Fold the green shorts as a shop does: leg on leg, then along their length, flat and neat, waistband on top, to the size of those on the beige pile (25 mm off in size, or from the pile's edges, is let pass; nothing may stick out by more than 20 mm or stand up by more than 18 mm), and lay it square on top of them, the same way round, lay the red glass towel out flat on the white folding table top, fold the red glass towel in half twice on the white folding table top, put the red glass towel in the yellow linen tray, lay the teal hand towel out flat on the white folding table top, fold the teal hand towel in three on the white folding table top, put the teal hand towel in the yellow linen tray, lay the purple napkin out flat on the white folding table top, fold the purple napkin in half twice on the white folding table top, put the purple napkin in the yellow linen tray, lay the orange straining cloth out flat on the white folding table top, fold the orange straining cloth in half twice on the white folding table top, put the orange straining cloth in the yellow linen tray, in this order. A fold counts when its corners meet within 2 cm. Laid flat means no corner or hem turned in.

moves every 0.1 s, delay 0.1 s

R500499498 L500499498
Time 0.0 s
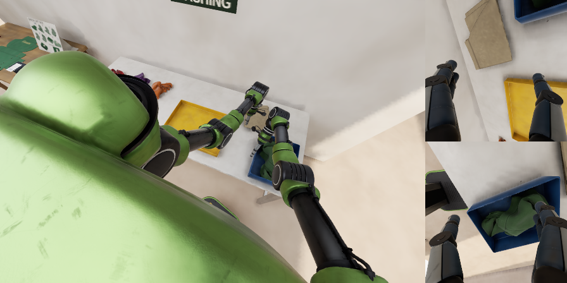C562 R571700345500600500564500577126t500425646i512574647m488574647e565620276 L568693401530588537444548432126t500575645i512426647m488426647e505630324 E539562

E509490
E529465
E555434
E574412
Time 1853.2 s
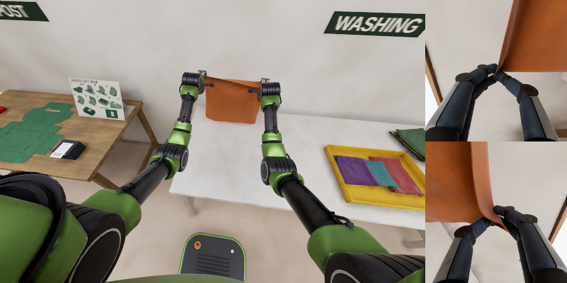C552 R573614444521507597501400507000t500495646i512504646m488505648e558622309 L487609457518507598499600493000t500505646i512495648m488496648e461621324 E508552

hold
hold
hold
hold
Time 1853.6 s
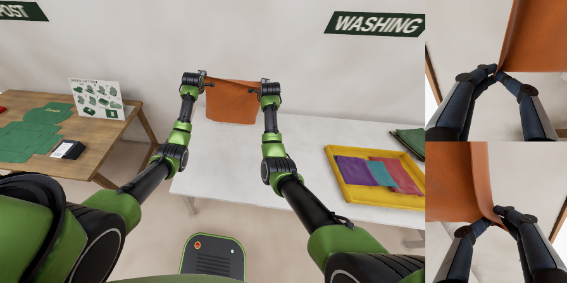C552 R573614444521507597501400507000t500495646i512504646m488505648e558622309 L487609457518507598499600493000t500505646i512495648m488496648e461621324 E508552

hold
hold
hold
R500499498501501500500
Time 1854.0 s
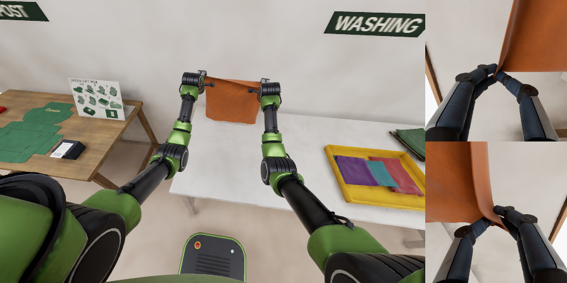C552 R573614444521507597501400507000t500495646i512504646m488505648e558622309 L487609457518507598499600493000t500505646i512495648m488496648e461621324 E508552

hold
hold
R500499499500500500500
hold
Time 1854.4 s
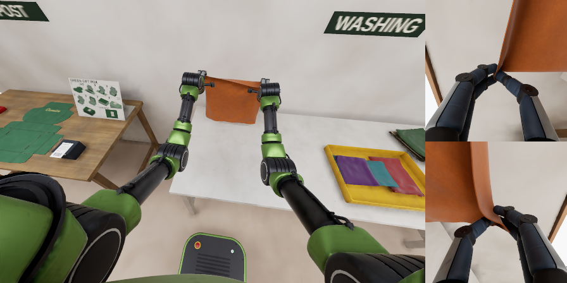C552 R573614444522507597501400506000t500495646i512504646m488505648e558622308 L487609457518507598499600493000t500505646i512495648m488496648e461621324 E508552

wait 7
R500501498 L500501498
R500504498 L500504498
R500508497 L500508497
R500510496 L500510496
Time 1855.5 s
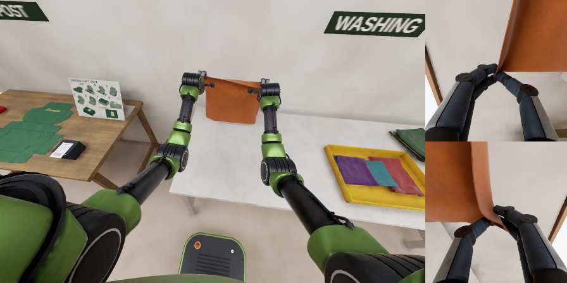C552 R573615444522507597501400507000t500495646i512504646m488505648e558622308 L487610456518507598499600493000t500505646i512495648m488496648e461622324 E508552

R499512495 L500512495
R499512495 L499512495
R499512494 L499512494500501501500
R499511493500499501500 L499511493
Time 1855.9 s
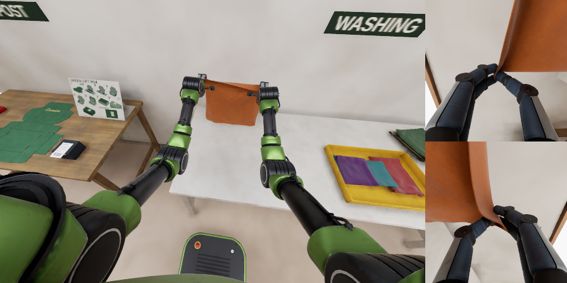C552 R573619443522507597501400507000t500495646i512504646m488505648e558625307 L487614455518507598499600493000t500505646i512495648m488496648e461624322 E508552

R499510491 L499510491
R499508489 L498508489
R499507487 L498507487
R499504486 L498505486
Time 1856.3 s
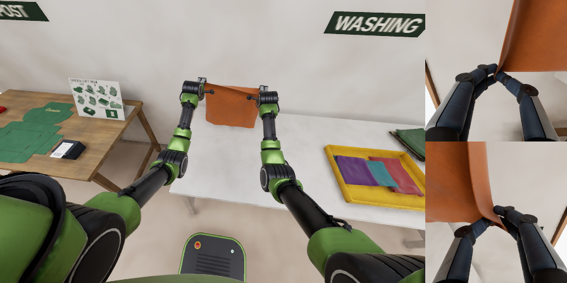C552 R573624440521507598502400507000t500495646i512504646m488505648e558628304 L487618453518507598498600493000t500505646i512495648m488496648e460627320 E508552

R498504485 L498503486
R498502485 L498502485
R498502485 L498501485
R498501486 L498502485
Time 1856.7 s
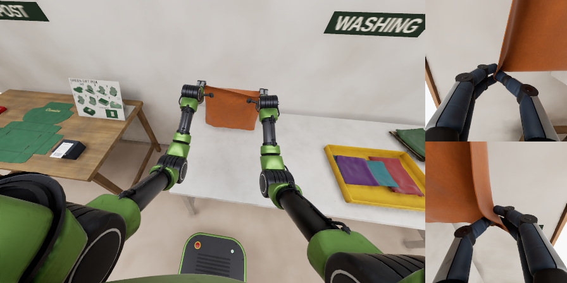C552 R572625436521507598502400507000t500495646i512504646m488505648e558632300 L486620449518507598498600493000t500505646i512495648m488496648e460631316 E508552

R498501486 L498502485
R498502485 L498502485
R498501485 L498501485
R498501485 L498501485
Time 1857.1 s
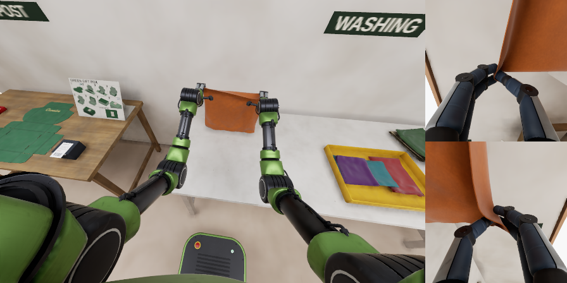C552 R572626431521507598502400507000t500495646i512504646m488505648e557635297 L486621444518507598498600493000t500505646i512495648m488496648e459634312 E508552

R498500485 L498501485
R498502485 L498501485
R498502485 L498502485
R498502485 L498501485
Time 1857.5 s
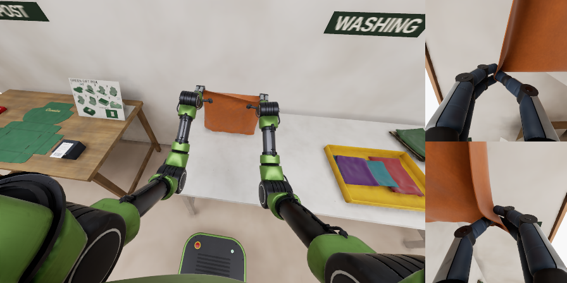C552 R571627426521507598502400507000t500495646i512504646m488505648e557638293 L485622439518507598498600493000t500505646i512495648m488496648e458638309 E508552

R498502485 L498501485
R498500485 L498501486
R498501485 L498501486
R498500486 L497502486
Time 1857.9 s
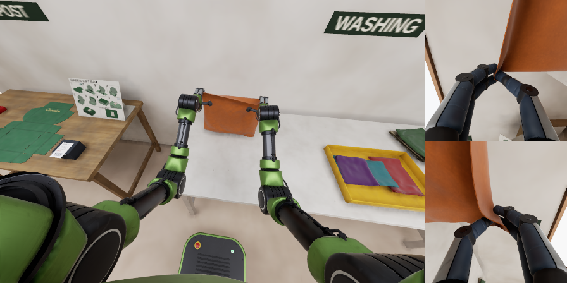C552 R572626424520507598502400507000t500495646i512504646m488505648e559640291 L485620436518507598498600493000t500505646i512495648m488496648e460639307 E508552

R498501486499500500500 L497501486
R498501485 L497501485
R498501485 L498501485499500500500
R498501485 L498501485
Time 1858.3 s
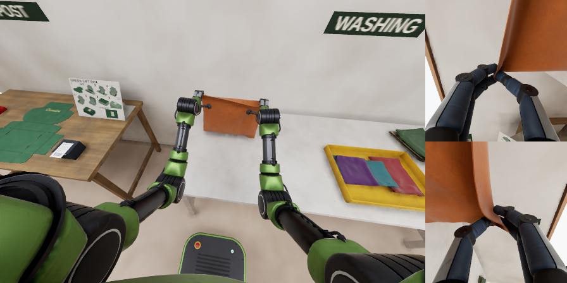C552 R571626419520508598502400508000t500495646i512504646m488505648e559642288 L484621431518508598498600493000t500505646i512495648m488496648e459641303 E508552

R498501485 L498502485
R498501485 L498501486
R498503485 L498502486
R499502486499501500500 L498503485
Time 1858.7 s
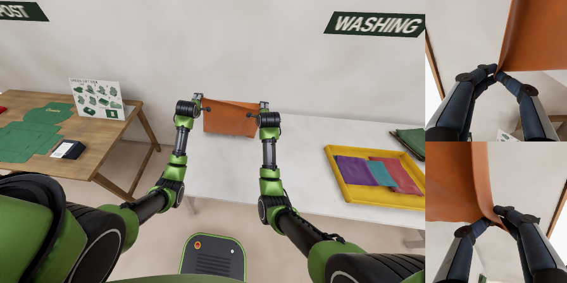C552 R570627414520508598502400508000t500495646i512504646m488505648e558644284 L484622427518508598498600492000t500505646i512495648m488496648e459643300 E508552

R499503486 L498504485499500500500
R499503486499500500500 L499503486
R498505486499500500500 L499504486498500500500
R498505487499500500500 L499505487
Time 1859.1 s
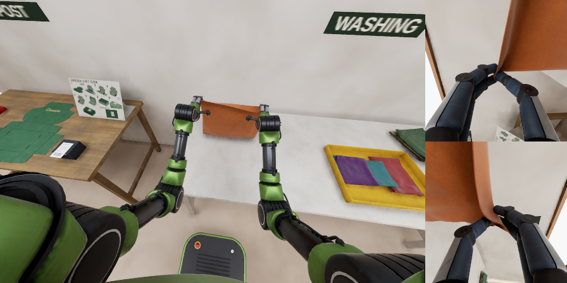C552 R570628410520509597502400509000t500495646i512504646m488505648e558646280 L483624422518509598498600491000t500505646i512495648m488496648e458646296 E508552

R498506488498500500500 L498506487498500501500
R499506489 L498506487
R499505490 L498505489
R499505492499500501500 L499504491499500500500
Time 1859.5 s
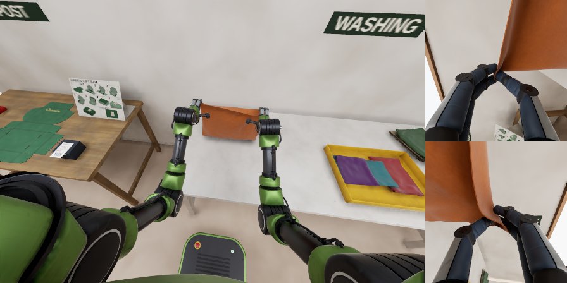C552 R569631406520511597502401511000t500495646i512504646m488505648e558648277 L483626418518511598497599489000t500505646i512495648m488496648e457647293 E508552

hold
hold
hold
hold
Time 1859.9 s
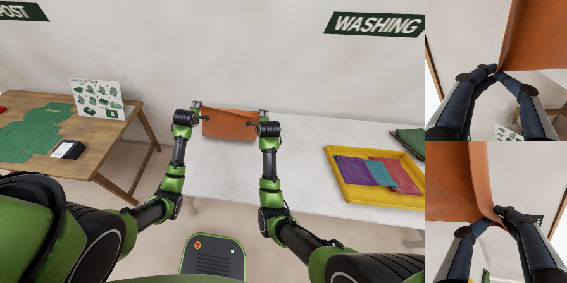C552 R569632404520512597503401512000t500495646i512504646m488505648e558649276 L482627416518512598497599488000t500505646i512495648m488496648e457648291 E508552

hold
hold
hold
hold
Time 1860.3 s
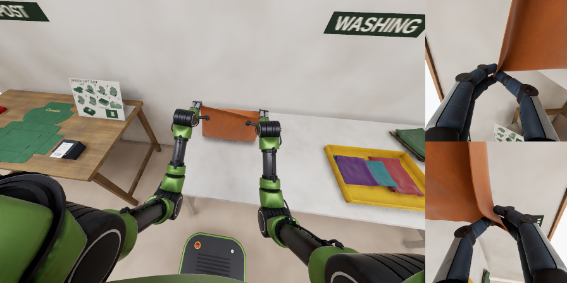C552 R569632404520512597503401512000t500495646i512504646m488505648e558649275 L482627416518512598497599488000t500505646i512495648m488496648e457648291 E508552

hold
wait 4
R500501496 L499501496
R499503493499500500500 L499503493499500500500
R498507490498500500500 L498507489498500500500
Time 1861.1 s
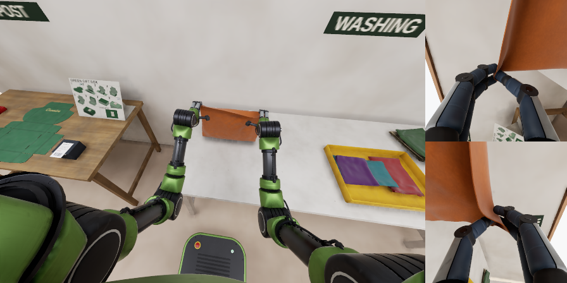C552 R569632404520512597503401512000t500495646i512504646m488505648e558649275 L482627415518513598497599488000t500505646i512495648m488496648e457648291 E508552

R498509487498500500500 L498509486
R498511486497500500500 L498511484498499500500
R497511486497500500500 L498511483497499501500
R497511486497500500500 L498511483497500501500
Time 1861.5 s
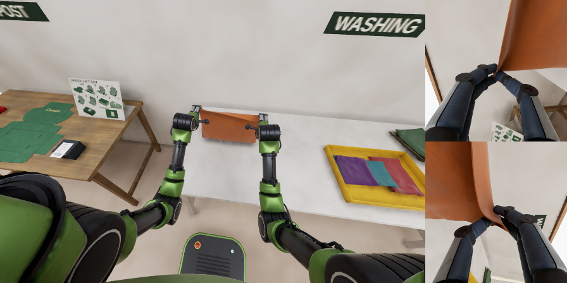C552 R568636400520515597503401515000t500495646i512504646m488505648e558650272 L482631411517515597497599485000t500505646i512495648m488496648e456650287 E508552

R497512486497501501500 L498511484497500501500
R497511486 L498512484497500500500
R497512485497500501500 L498512484497500500500
R497512485497500500500 L498512484497500500500
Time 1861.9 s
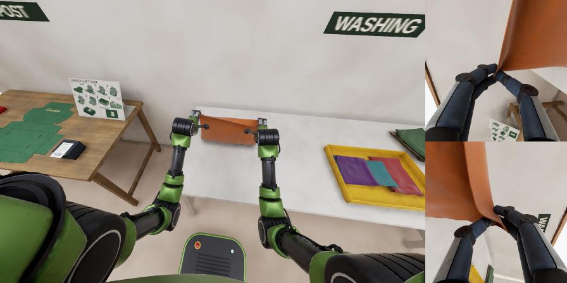C552 R567640395521519596504402518000t500495646i512504646m488505648e557652268 L481635405517519597496598481000t500505646i512495648m488496648e456652283 E508552

R498512485497500500500 L498512484
R498512485497500500500 L498512484497500501500
R498511485 L498512484
R498512485498500501500 L498512484497500500500
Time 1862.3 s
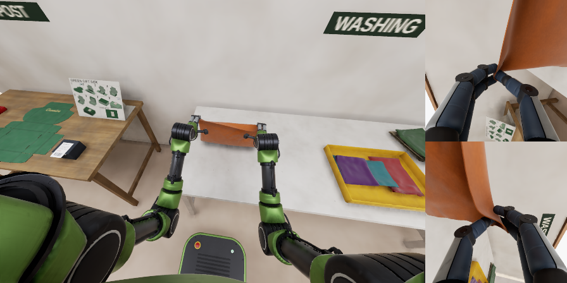C552 R566645390520522595504403522000t500495646i512504646m488505648e557653264 L480640400517522596496597478000t500505646i512495648m488496648e454653278 E508552

R498512486498500501500 L498513484497500500500
R498512486497500500500 L498512484
R498512486497500500500 L498512485498500501500
R498512486 L497513485498500501500
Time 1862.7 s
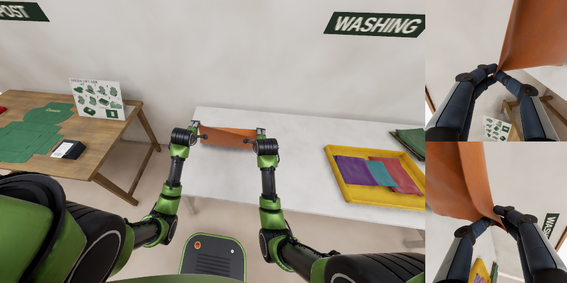C552 R565649386520525595505403525000t500495646i512504646m488505648e557654259 L480644395517525595496597475000t500505646i512495648m488496648e453655273 E508552

R498513485498500501500 L497512485497500500500
R498512485498500501500 L498513484497500500500
R498512485497500501500 L498512485
R498512486 L499513485498500501500
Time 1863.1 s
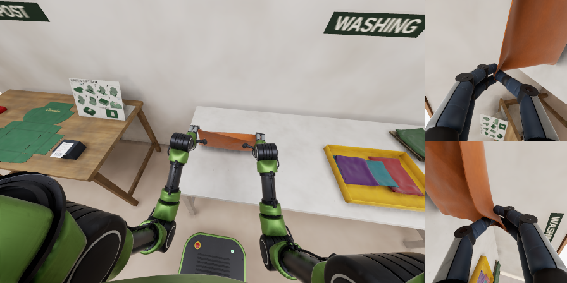C552 R565654381520528594506404527000t500495646i512504646m488505648e557655254 L479649390517528594495596472000t500505646i512495648m488496648e452656268 E508552

R498512486497500500500 L498513485498500501500
R498512485 L498513485497500500500
R499512486497500500500 L498513485497500500500
R499512485 L498513485
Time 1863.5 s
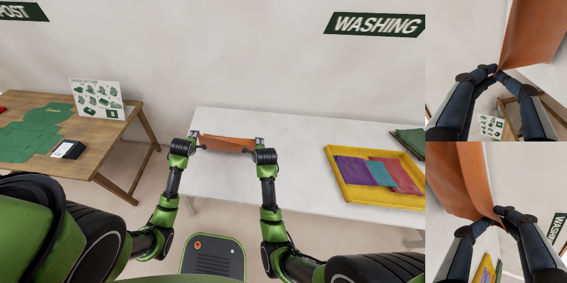C552 R564658376520531593506405530000t500495646i512504646m488505648e557656250 L478654385516531594494595469000t500505646i512495648m488496648e451656263 E508552

R498512486498500501500 L498513485498500501500
R498512486498500501500 L498513485498500501500
R498512486497500501500 L498513485497500501500
R498512486 L498513485497500500500
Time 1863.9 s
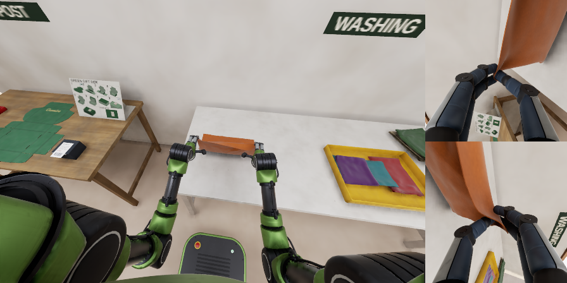C552 R564663371519534592507406533000t500495646i512504646m488505648e557657245 L478659380516534593494594467000t500505646i512495648m488496648e450657258 E508552

R498513485497500500500 L498513485497500500500
R498513485497500500500 L498512485497500500500
R498512486497500501500 L498512485
R498513486497500501500 L498513485497500501500
